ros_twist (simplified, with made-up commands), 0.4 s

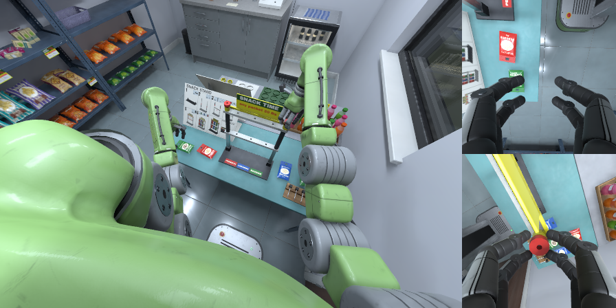R 617 -14 418, 0 0 -100, 91 -42 0, 23, tips 18 -19 146, 18 19 147, -18 18 146, -18 -19 147. L 405 463 288, 0 0 -100, -100 0 0, 45, tips 18 31 146, 18 -30 146, -18 -30 146, -18 30 146. Base. Camera 96 29 917, 47 21 -86, 40 -92 0

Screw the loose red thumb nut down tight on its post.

right_twist: {linear: {x: 0.000, y: 0.001, z: 0.000}, angular: {x: 0.00, y: 0.00, z: 1.43}}
right_gripper: {position: 0.023}
right_thumb: {thumb_x: 0.000, thumb_y: 0.000, thumb_z: 0.000}
right_index: {index_x: 0.000, index_y: 0.000, index_z: 0.000}
right_middle: {middle_x: 0.000, middle_y: 0.000, middle_z: 0.000}
right_ring: {ring_x: 0.000, ring_y: 0.000, ring_z: 0.000}
left_twist: {linear: {x: 0.000, y: 0.000, z: 0.000}, angular: {x: 0.00, y: 0.00, z: 0.00}}
left_gripper: {position: 0.045}
left_thumb: {thumb_x: 0.000, thumb_y: 0.000, thumb_z: 0.000}
left_index: {index_x: 0.000, index_y: 0.000, index_z: 0.000}
left_middle: {middle_x: 0.000, middle_y: 0.000, middle_z: 0.000}
left_ring: {ring_x: 0.000, ring_y: 0.000, ring_z: 0.000}
cmd_vel: {linear: {x: 0.000, y: 0.000}, angular: {z: 0.000}}
